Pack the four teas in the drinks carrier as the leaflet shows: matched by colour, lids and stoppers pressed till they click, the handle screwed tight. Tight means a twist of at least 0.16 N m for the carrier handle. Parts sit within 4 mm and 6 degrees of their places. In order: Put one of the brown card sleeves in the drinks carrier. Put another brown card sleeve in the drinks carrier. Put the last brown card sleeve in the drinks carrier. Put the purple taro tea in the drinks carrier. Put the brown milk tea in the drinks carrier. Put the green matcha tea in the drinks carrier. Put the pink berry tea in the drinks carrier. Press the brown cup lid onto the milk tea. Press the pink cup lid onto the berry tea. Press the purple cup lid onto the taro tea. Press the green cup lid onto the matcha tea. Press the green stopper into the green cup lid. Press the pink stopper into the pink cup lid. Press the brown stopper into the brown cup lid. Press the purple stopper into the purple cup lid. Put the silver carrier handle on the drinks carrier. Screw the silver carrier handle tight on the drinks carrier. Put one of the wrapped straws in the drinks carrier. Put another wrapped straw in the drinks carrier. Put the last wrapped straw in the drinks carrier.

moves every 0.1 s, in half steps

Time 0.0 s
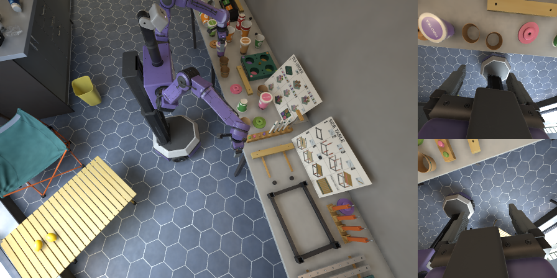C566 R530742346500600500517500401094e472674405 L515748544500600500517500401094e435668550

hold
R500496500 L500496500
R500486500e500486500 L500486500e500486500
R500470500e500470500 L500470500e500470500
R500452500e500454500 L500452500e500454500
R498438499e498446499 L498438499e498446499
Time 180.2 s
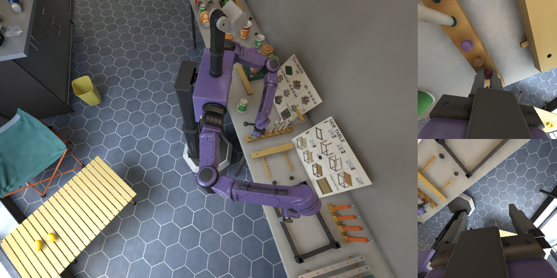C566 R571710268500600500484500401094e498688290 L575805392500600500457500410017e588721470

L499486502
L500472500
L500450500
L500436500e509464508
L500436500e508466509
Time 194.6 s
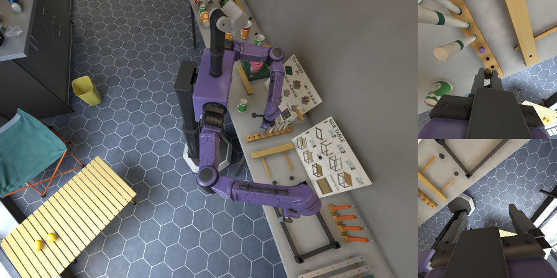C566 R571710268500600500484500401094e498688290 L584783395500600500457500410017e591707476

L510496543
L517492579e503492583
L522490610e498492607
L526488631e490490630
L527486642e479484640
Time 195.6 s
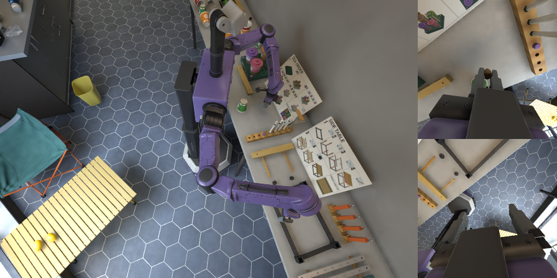C566 R571710268500600500484500401094e498688290 L593778441500600499457499410017e582703520

L524486650
L524486650
L525486648
L523486649e390504591
L523486649e386510577
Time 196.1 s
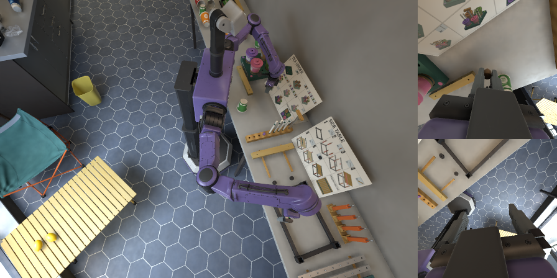C566 R571710268500600500484500401094e498689290 L598776468500600499457499410017e562702542

L523484652
L523486652
L522486651
L522486651
L522486651
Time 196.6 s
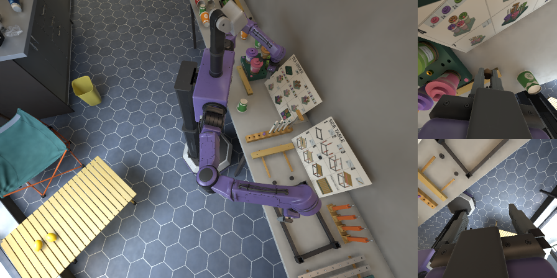C566 R571710268500600500484500401094e498689290 L603773500500600499457499410017e541704553

L522484651
L519486652
L519484652
L517486651
L518486649
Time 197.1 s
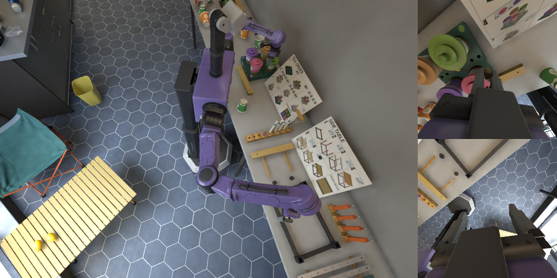C566 R571710268500600500484500401094e498689290 L607770529500600499457499410017e528706555

L518488649
L517490651
L517494651
L517496651
L516498648
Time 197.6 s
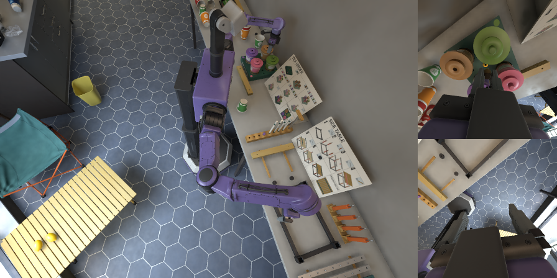C566 R571710268500600500484500401094e498689290 L610768559499600499457499410017e527706556

L516502641
L513508618
L512512592
L506510557
L504506530
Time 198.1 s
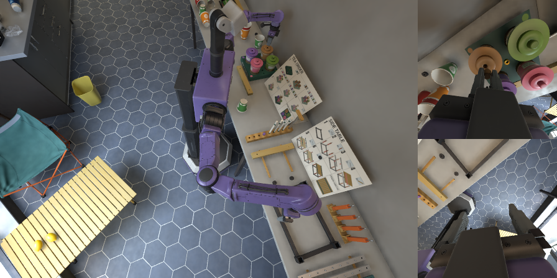C566 R571710268500600500484500401094e498689290 L612770579499600499457499410017e533705555

hold
hold
hold
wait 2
L503510499
L503522499
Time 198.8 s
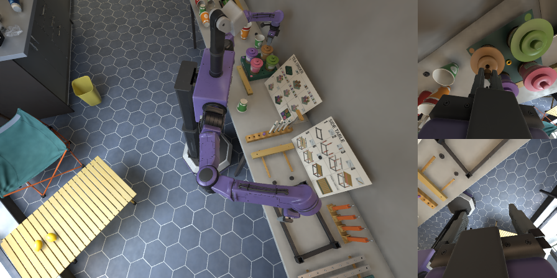C566 R571710268500600500484500401094e498689290 L613771579500600500457500410017e533705555

L503528499
L500530500
L500528500
L500526500
L500526500
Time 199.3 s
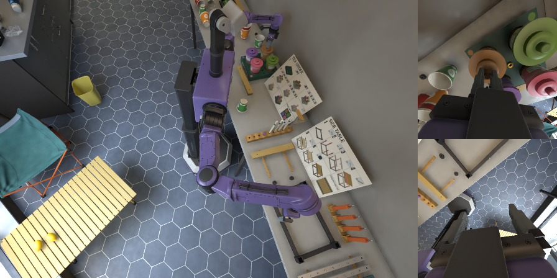C566 R571710268500600500484500401094e498689290 L613777579500600500457500410017e534705554

L500524500
L500518500
hold
L500508500
L502502501
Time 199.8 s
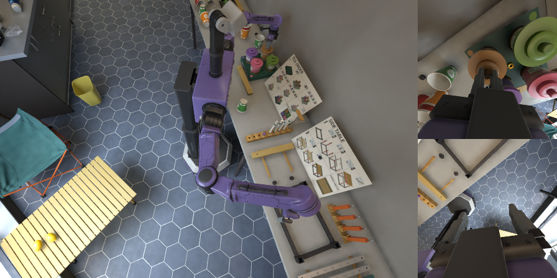C566 R571710267500600500484500401094e498689290 L613778579500600500457500410017e535705554

L500496500
L500492500
L500490500
hold
hold
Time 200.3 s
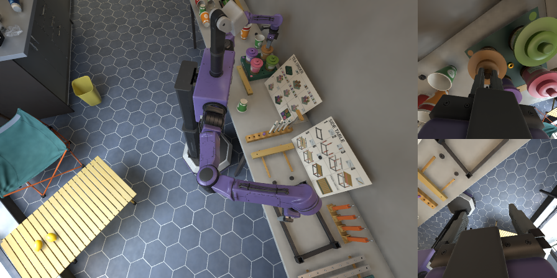C566 R572710268500600500484500401094e498689290 L613777580500600500457500410017e534705554

hold
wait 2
L499496497
hold
L498500496
L499504497500500500517
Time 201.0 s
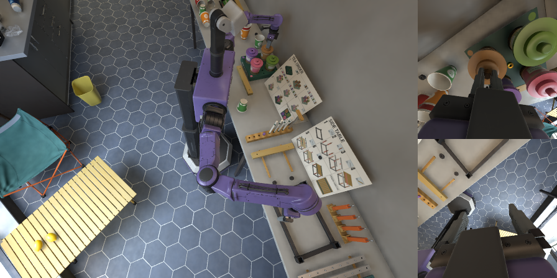C566 R572710268500600500484500401094e498689290 L613777579500600500457500410017e534705554

hold
hold
hold
hold
hold
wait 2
